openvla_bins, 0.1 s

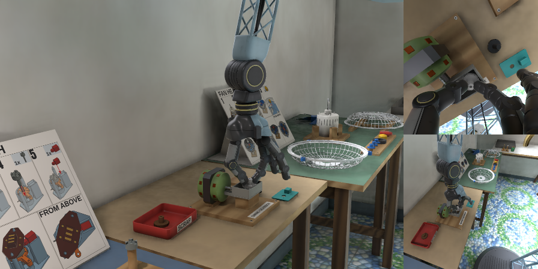R 131 114 1220, 7 97 24, 93 -15 33, 8, tips 0 -17 175, 30 95 176, 0 14 178, -30 95 176. Camera 480, -2 -97 -23

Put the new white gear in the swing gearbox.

128 128 128 128 128 128 0 128 128 128 128 128 128 128 128 128 128 128 128
